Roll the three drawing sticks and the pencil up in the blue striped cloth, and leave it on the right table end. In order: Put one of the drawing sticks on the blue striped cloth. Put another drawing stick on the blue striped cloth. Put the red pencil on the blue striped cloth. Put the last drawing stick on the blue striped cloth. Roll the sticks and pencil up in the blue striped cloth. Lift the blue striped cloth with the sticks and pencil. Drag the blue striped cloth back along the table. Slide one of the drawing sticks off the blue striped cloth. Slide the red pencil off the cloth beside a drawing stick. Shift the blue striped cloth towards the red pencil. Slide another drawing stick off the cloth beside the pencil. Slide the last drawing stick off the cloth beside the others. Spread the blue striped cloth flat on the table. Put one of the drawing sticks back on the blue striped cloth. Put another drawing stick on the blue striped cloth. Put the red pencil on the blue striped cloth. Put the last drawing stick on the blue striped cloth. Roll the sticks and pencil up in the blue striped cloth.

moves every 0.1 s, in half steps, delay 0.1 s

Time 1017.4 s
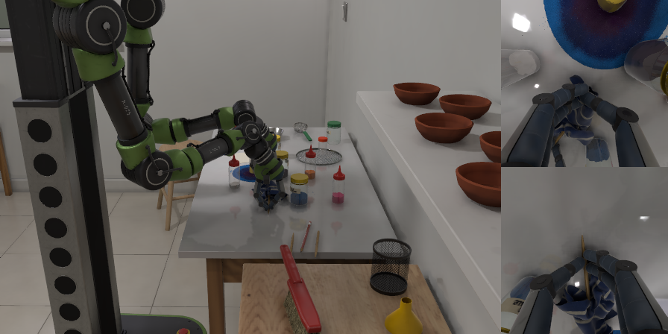C522 R511673616499600500400499505000t500492645i512507647m488509647e432617557 L509667660500600500592500540000t500502641i512497643m488493645e407620647

hold
hold
hold
Rt500505498i500496499m500496499
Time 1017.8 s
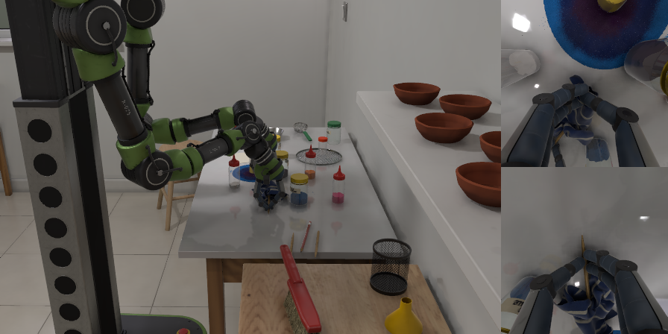C522 R511673616499600500400499505000t500492645i512507646m488509647e432617557 L509667660500600500592500540000t500502641i512497643m488493645e407620647

R496504498
R496506498
R497508497m500496498
R499508498
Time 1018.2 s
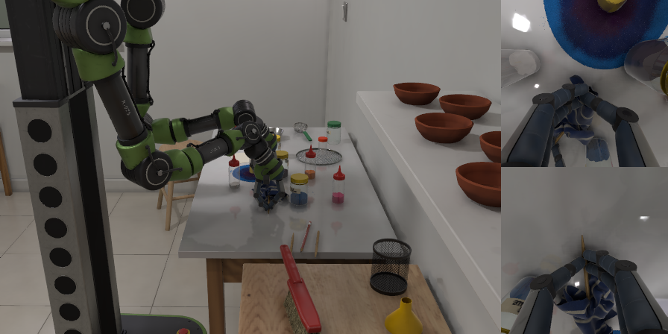C522 R511673616499600500400499505000t500493645i512507647m488508647e432617557 L509667660500600500592500540000t500502641i512497643m488493645e407620647

hold
hold
hold
hold
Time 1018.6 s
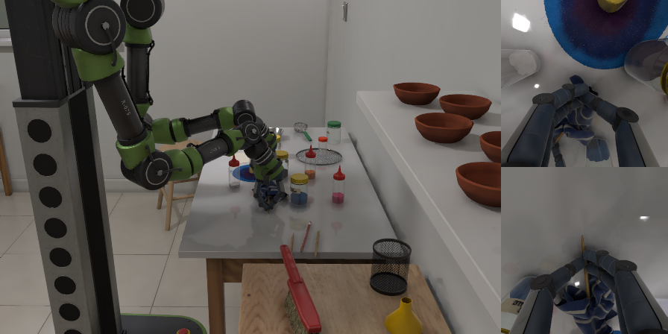C522 R511673616500600500400500505000t500493645i512507646m488508646e432617557 L509667660500600500592500540000t500502641i512497643m488493645e407620647

hold
hold
hold
hold
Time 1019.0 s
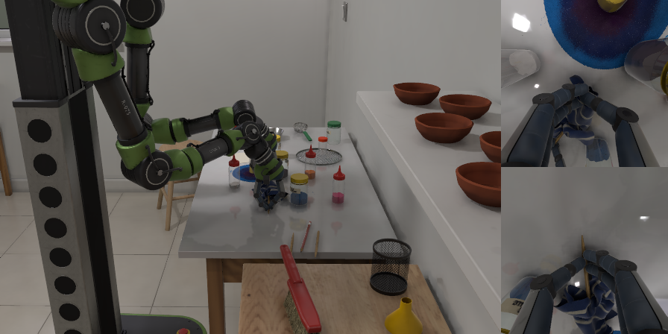C522 R511673616499600500400500505000t500493645i512507646m488508646e432617557 L509667660500600500592500540000t500502641i512497643m488493645e407620647

hold
hold
hold
hold
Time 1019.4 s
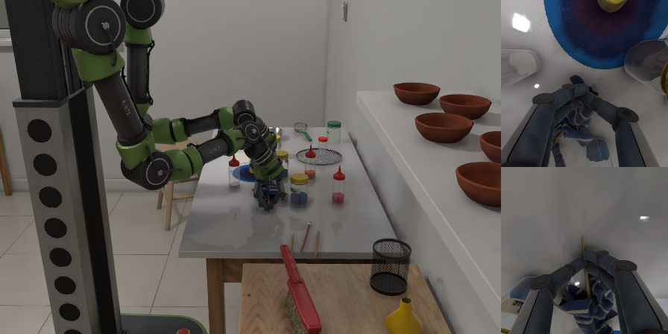C522 R511673616499600500400500505000t500493645i512507646m488508646e432617557 L509667660500600500592500540000t500502641i512497643m488493645e407620647

hold
hold
hold
hold
